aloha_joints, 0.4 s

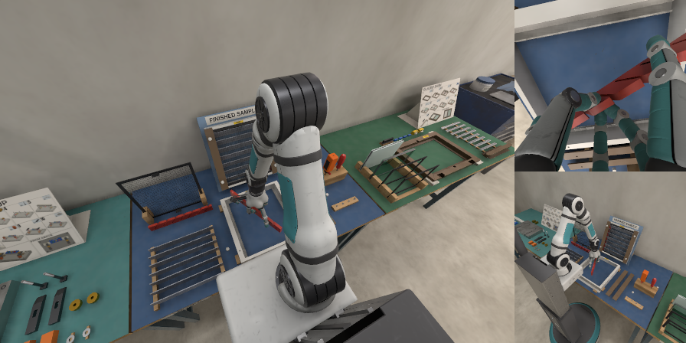R joints 3 26 135 1 18 60, 419 -16 124, 0 1 -100, 43 -90 0, 8, tips 0 -12 146, 91 -29 145, 7 10 146, -6 10 146, -89 -29 145. Torso joints 830. Base. Camera 13 156 922, 59 -26 -76, -40 -92 0
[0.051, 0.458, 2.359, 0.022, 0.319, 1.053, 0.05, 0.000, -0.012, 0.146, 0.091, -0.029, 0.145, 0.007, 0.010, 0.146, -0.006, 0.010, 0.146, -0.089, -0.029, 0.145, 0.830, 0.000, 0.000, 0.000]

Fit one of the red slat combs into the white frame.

[0.300, 0.480, 2.337, -0.012, 0.328, 1.131, 0.00, 0.000, 0.007, 0.132, 0.090, -0.029, 0.145, -0.001, -0.007, 0.134, 0.002, -0.006, 0.135, -0.089, -0.029, 0.145, 0.830, 0.000, 0.000, 0.000]
